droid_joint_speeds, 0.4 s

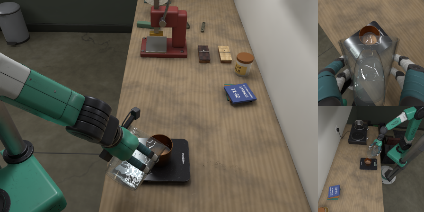R joints -53 6 126 33 33 18, 247 370 161, -5 44 -90, 99 15 2, 104, tips 18 -62 148, 18 58 147, -18 55 147, -18 -59 147. Torso joints 768. Camera 636 90 799, -52 50 -69, 69 73 0

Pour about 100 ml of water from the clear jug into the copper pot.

[0.12, -0.04, 0.15, 0.43, -0.06, -0.50, 0.29, 0.000, 0.000, 0.000, 0.000, 0.000, 0.000, 0.000, 0.000, 0.000, 0.000, 0.000, 0.000, 0.000]
